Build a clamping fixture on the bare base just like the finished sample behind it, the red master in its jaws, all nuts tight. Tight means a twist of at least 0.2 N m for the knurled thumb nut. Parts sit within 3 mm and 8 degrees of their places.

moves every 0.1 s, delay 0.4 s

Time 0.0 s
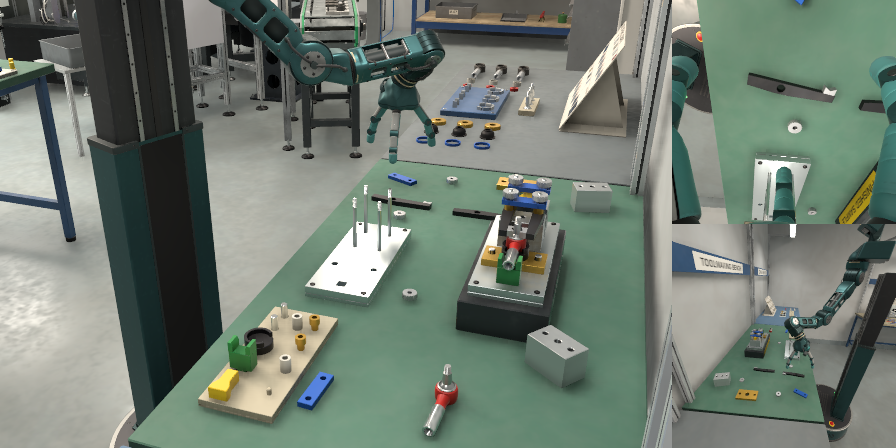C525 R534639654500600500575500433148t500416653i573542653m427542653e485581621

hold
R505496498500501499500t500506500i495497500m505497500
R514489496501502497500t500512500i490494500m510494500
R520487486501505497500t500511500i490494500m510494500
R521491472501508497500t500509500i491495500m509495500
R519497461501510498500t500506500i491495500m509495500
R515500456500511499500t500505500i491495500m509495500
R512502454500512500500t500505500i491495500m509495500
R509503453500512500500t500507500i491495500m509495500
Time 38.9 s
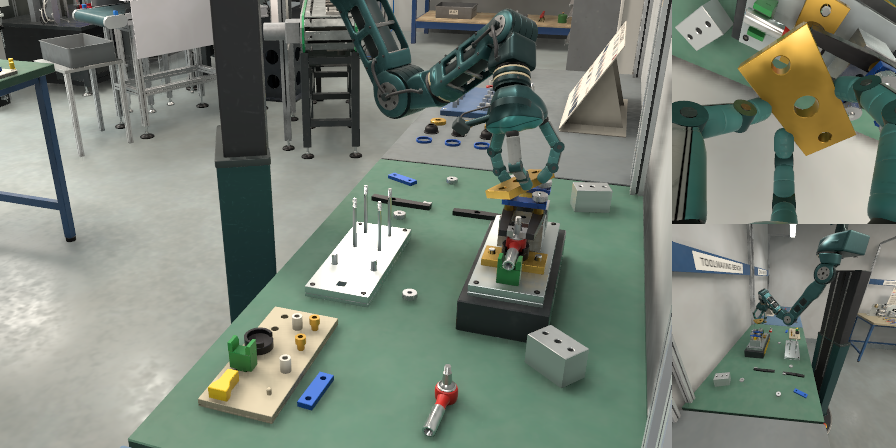C525 R574612527525596485552499585047t500479646i546527652m482510648e529591591

R435503495501529498500
R439512506503526500500
R445522518506521502500
R455530530508516503500
R464535539510511504500
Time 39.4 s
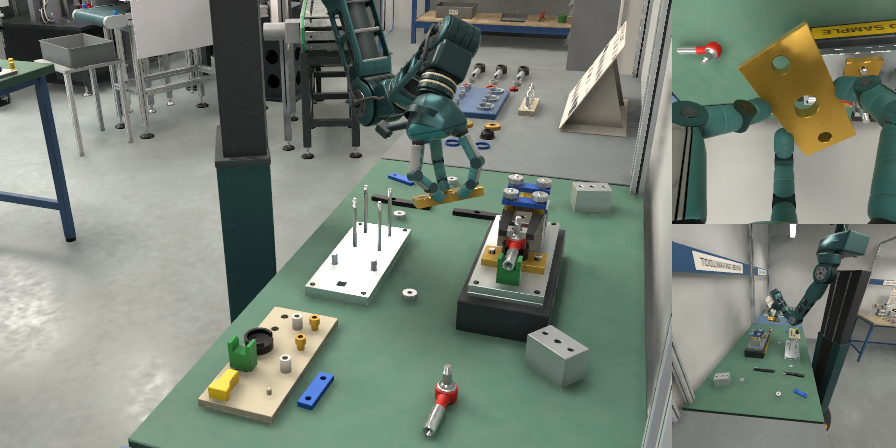C525 R539612518519595474589494546047t500479646i546527652m482510648e517594589

R472538545512507505500
R476537548512504505500
R479535550512502505500
R481535549512500505500
R487540534509500503500
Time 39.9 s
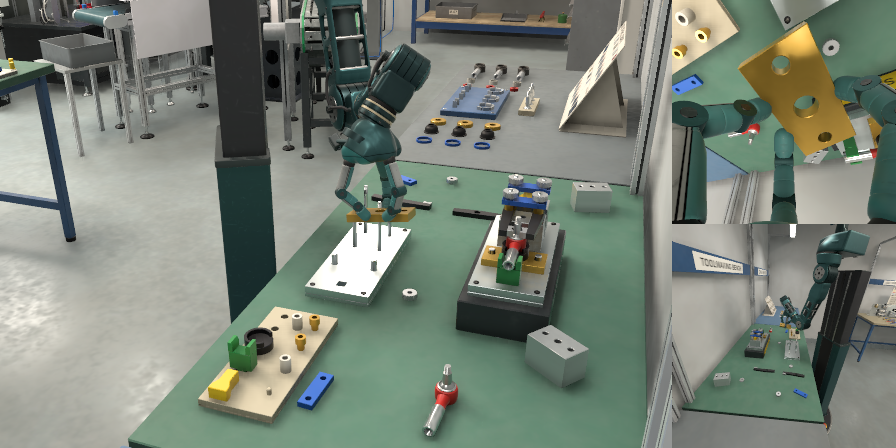C525 R515630534508598485598495519047t500479646i546527652m482510648e506600602

R494543516505500501500
R499534505
R501521501
R501508499
hold
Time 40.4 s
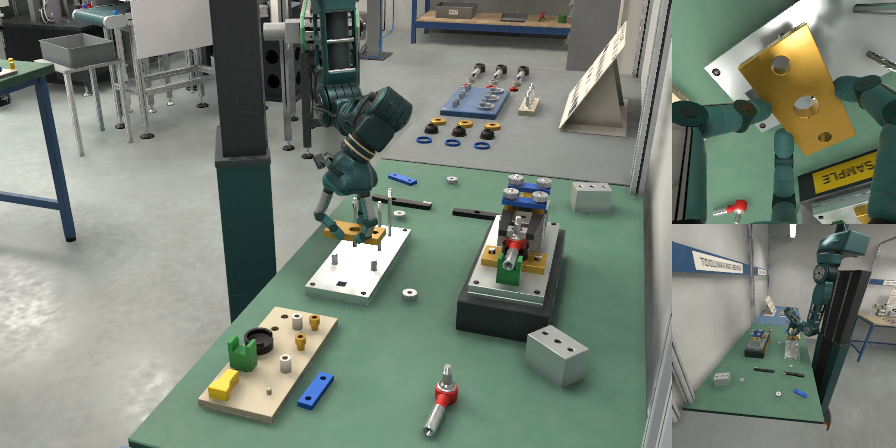C525 R506652554501600501599499517047t500479646i546527652m482510648e500603618

hold
R499498501
hold
R500502499501500499500
R500504498502500497500
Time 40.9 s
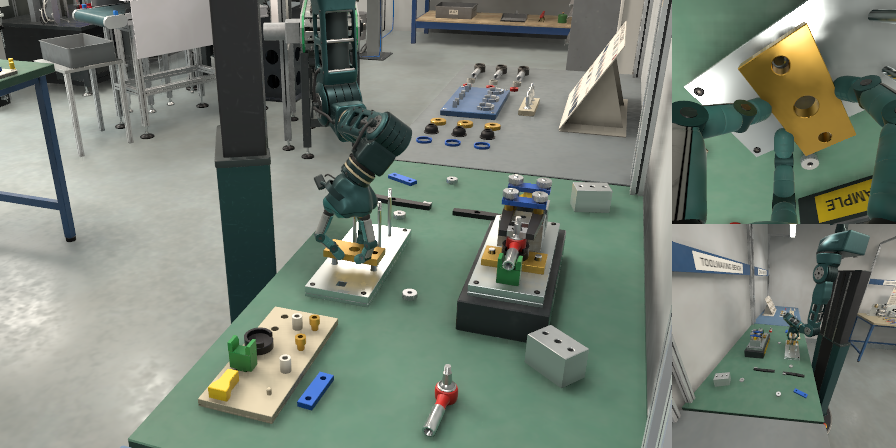C525 R506658554501600501599499517047t500479646i546527652m482510648e500603619

R499503499
R499500500
hold
hold
hold
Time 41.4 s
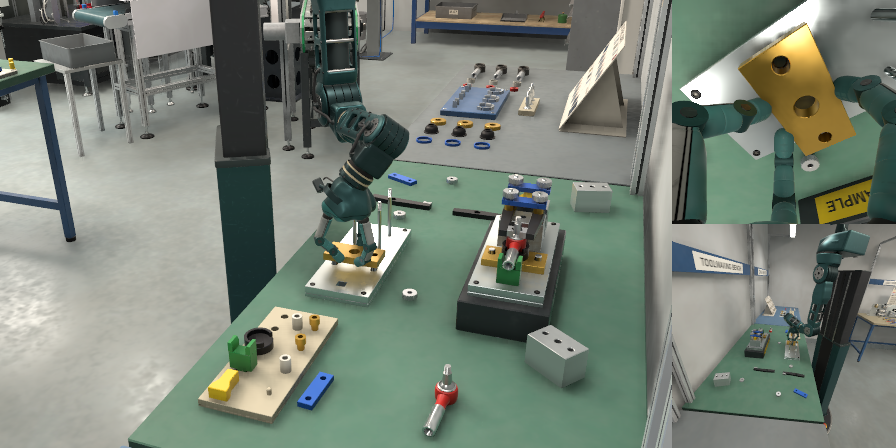C525 R506660554503600503599496517047t500479646i546527652m482510648e500603618

R500503500
R500508500
R500509501
R500507501
hold
hold
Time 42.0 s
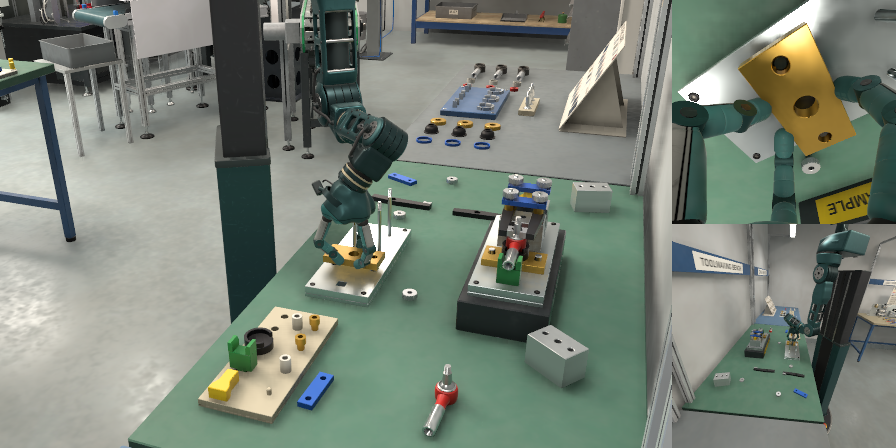C525 R506662554503600503599496517047t500479646i546527652m482510648e500603618

R500499500
hold
hold
R500500500t500510495m524486483
Rt500501500i461477488m513492492
